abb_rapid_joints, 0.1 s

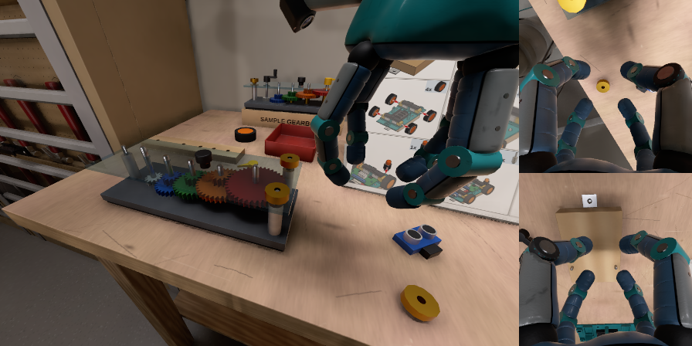R joints 49 97 -48 91 100 -87 -42, 406 -562 139, 0 0 -100, 62 78 0, 37, tips 0 -25 123, 26 0 123, 0 25 123, -25 0 123. L joints 89 26 -70 114 -89 93 137, 311 11 120, 0 1 -100, 86 52 0, 42, tips 0 28 123, 28 0 123, 0 -28 123, -28 0 123. Torso joints 406. Base. Head 26 33. Camera 157 39 198, 75 37 -55, 44 -90 0
T_ROB_R: MoveAbsJ [49.4,96.8,-47.8,91.4,100.0,-87.5,-42.1], vmax, fine, tool0;
T_ROB_R: g_MoveTo 37.3;
T_ROB_R: Set_thumb [0.0,-25.2,123.0];
T_ROB_R: Set_index [26.1,0.0,122.8];
T_ROB_R: Set_middle [0.0,25.5,123.2];
T_ROB_R: Set_ring [-24.9,0.0,122.8];
T_ROB_L: MoveAbsJ [89.4,25.8,-70.2,114.4,-88.9,92.7,137.2], vmax, fine, tool0;
T_ROB_L: g_MoveTo 42.0;
T_ROB_L: Set_thumb [0.0,27.7,123.5];
T_ROB_L: Set_index [27.8,0.0,123.3];
T_ROB_L: Set_middle [0.0,-27.7,123.2];
T_ROB_L: Set_ring [-27.5,0.0,123.0];
Set_torso [405.9];
Set_base [0.0,0.0,0.0];
Set_head [26.0,33.1];

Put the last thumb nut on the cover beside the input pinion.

T_ROB_R: g_MoveTo 37.1;
T_ROB_R: Set_thumb [0.0,-25.0,122.6];
T_ROB_R: Set_index [26.5,0.0,122.6];
T_ROB_R: Set_middle [0.0,25.9,122.7];
T_ROB_R: Set_ring [-24.8,0.0,122.4];
T_ROB_L: MoveAbsJ [90.5,20.0,-71.3,110.8,-90.3,91.9,138.7], vmax, fine, tool0;
T_ROB_L: g_MoveTo 41.8;
T_ROB_L: Set_thumb [0.0,27.8,123.5];
T_ROB_L: Set_index [27.4,0.0,123.2];
T_ROB_L: Set_middle [0.0,-27.8,123.2];
T_ROB_L: Set_ring [-27.7,0.0,123.0];
